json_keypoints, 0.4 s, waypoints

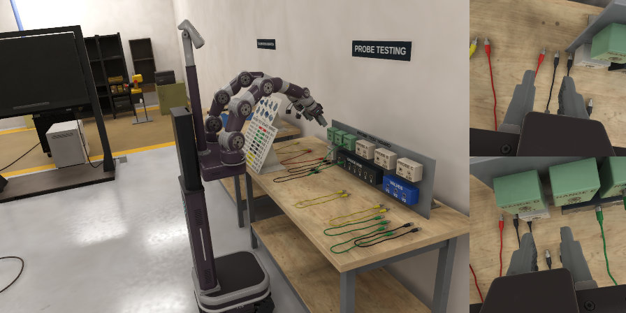R 636 -56 296, 55 0 -84, 1 -100 0, 28. L 635 103 294, 54 -1 -84, 0 -100 1, 28. Base. Camera -335 -1745 867, 23 91 -35, 95 -29 -10
{"right": {"points": [570.3, -56.2, 396.5, 635.8, -31.7, 296.0, 636.1, -80.1, 296.0]}, "left": {"points": [569.3, 103.3, 394.8, 634.5, 78.3, 294.3, 634.6, 126.7, 294.0]}, "base": [0.0, 0.0, 0.000]}

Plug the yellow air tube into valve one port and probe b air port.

{"right": {"points": [570.3, -58.0, 396.4, 635.8, -33.4, 296.0, 636.1, -81.8, 295.9]}, "left": {"points": [568.3, 101.0, 394.6, 633.9, 76.4, 294.2, 634.0, 124.8, 294.1]}, "base": [-10.9, -120.3, -0.001]}
